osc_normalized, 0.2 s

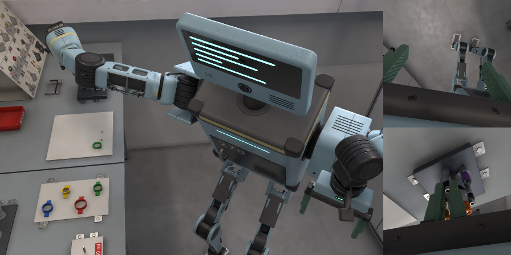R 55 -806 85, -14 15 -98, -87 -48 5, 8. L 319 292 244, 0 0 -100, 0 -100 0, 110. Base. Camera 909 260 951, -65 -38 -66, -53 85 3

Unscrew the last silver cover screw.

[0.007, 0.006, 0.001, 0.101, -0.113, 0.689, 1.00, 0.000, 0.000, 0.000, 0.000, 0.000, 0.000, -1.00, 0.000, 0.000, 0.000]
